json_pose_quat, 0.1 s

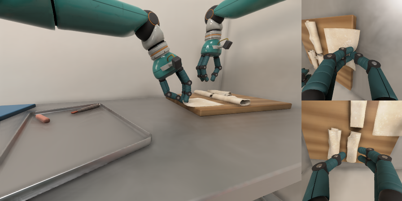R 602 -427 949, 0 0 -100, -7 100 0, 29, tips 0 -24 146, 12 23 146, -12 23 146. L 515 -244 887, -6 -50 -87, 10 86 -50, 0, tips 0 4 146, 12 -4 147, -12 -4 147. Base. Head -18 12. Camera 184 -29 959, 93 -30 -21, -31 -95 0
{"right": {"position": [0.602, -0.427, 0.949], "rotation": [0.001, 0.036, -0.999, 0.000], "gripper": 0.029, "thumb": [0.000, -0.024, 0.146], "index": [0.012, 0.023, 0.146], "middle": [-0.012, 0.023, 0.146]}, "left": {"position": [0.515, -0.244, 0.887], "rotation": [0.015, -0.054, -0.964, 0.259], "gripper": 0.000, "thumb": [0.000, 0.004, 0.146], "index": [0.012, -0.004, 0.147], "middle": [-0.012, -0.004, 0.147]}, "base": [0.000, 0.000, 0.000], "head": [-0.313, 0.209]}

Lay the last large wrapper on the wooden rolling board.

{"right": {"gripper": 0.030}, "left": {"position": [0.514, -0.246, 0.887], "rotation": [0.017, -0.060, -0.964, 0.259], "thumb": [0.000, -0.004, 0.142], "index": [0.012, 0.003, 0.144], "middle": [-0.012, 0.002, 0.144]}}
